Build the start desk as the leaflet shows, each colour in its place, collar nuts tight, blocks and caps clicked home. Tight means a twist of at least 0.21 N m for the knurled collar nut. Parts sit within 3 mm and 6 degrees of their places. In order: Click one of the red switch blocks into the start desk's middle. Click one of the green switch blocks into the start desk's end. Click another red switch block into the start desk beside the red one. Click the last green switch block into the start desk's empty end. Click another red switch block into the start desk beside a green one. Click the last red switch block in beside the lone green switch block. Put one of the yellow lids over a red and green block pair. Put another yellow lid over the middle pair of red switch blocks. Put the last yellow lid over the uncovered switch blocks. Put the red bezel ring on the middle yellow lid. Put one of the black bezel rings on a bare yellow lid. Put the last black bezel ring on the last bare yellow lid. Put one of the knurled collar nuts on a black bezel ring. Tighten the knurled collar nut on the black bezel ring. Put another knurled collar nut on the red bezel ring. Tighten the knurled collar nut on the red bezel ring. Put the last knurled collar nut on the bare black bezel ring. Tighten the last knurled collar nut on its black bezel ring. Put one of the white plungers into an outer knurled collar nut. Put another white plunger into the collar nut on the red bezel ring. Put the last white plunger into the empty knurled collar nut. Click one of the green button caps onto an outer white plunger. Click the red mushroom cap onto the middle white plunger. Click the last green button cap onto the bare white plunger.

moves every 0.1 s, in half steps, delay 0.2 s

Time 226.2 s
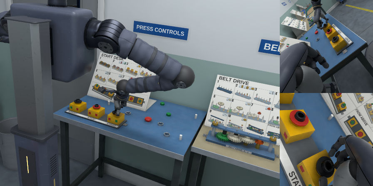C522 R483658567498600501484499599030t516516607i516578608m506544567r490541560l478541554e552579504 L369629632523596486417526549019t515477625i515430625m506457574r490459566l478461559e306567588

R502484501r500500502l500500502
R504474505500498500500m500500501r500500502l500500502
R508470511498496499500m500500501r500500502
R520472531499492497500r500500502
R534478552499486497500l500501501
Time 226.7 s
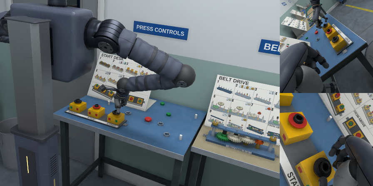C522 R483654568498600501484499599030t516516607i516578607m506543573r490541563l479538558e552577504 L369629632523596486417526549019t515477625i515430625m506457574r490459566l478461559e306567588

R543488568500480500500r500499501e512462533
R547500577500478500500r500499501
R545512574500478500500r500499501
R539524564500480500500
R529536547501486498500
